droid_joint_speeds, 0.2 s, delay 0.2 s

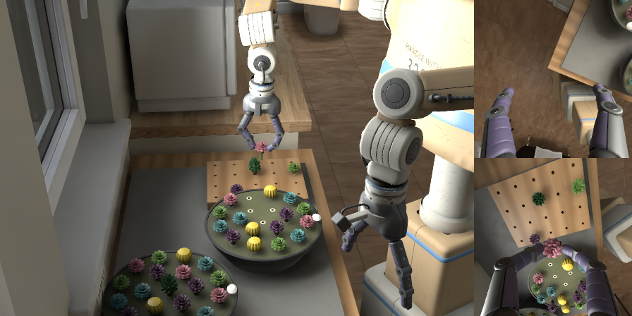R joints 93 64 -110 125 -75 -9 13, 282 -374 181, 0 0 -100, -72 70 0, 26, tips 0 -22 145, 0 21 146. L joints 117 24 -121 95 -68 23 -111, 419 232 300, 0 0 -100, 0 -100 0, 126, tips 0 75 146, 0 -74 147. Torso joints 631. Base. Camera 956 805 982, -39 -76 -53, -88 47 -2

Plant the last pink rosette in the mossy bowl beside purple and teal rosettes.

[0.03, -0.77, 0.02, -0.20, 0.03, 0.12, 0.49, 0.91, 0.000, 0.000, 0.000, 0.000, 0.000, 0.000, 0.04, 0.00, -0.01, 0.01, 0.00, 0.03, 0.01, 0.00, 0.000, 0.000, 0.000, 0.000, 0.000, 0.000, -0.011, 0.000, 0.000, 0.00]
